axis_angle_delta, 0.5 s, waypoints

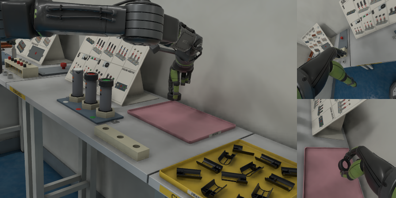R 534 -457 83, 1 0 -100, 87 50 0, 41, tips 15 19 124, 24 75 125, 7 75 125, -10 40 61, -21 40 55. L 390 215 182, 0 -1 -100, -100 0 0, 96, tips 15 12 123, 21 -106 124, 4 -106 125, -13 -107 122, -28 -104 102. Base. Camera -523 -881 422, 85 42 -31, 46 -88 7

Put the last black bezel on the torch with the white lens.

right position: -2.5 10.1 4.4; rotation: 0.00 0.01 1.00 20.8; gripper: 2.6; thumb: 0.1 1.7 -0.3; index: -0.1 -0.8 -0.1; middle: 0.0 -0.9 -0.2; ring: 0.0 0.0 -0.3; little: 0.0 0.1 -0.3
left position: 0.0 0.0 0.0
base: 0.0 0.0 0.0
